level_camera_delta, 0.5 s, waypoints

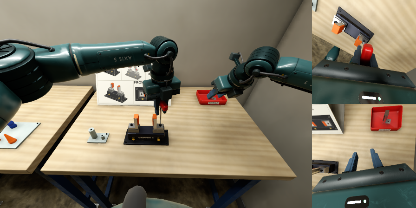R 241 299 426, -13 85 52, 97 1 22, 38. L 17 309 344, -1 100 -1, 94 1 35, 17. Base. Head -8 39. Camera 468, 0 63 78, 100 0 0

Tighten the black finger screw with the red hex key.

R500500500 L501508500500585500483 B501500500 E499499
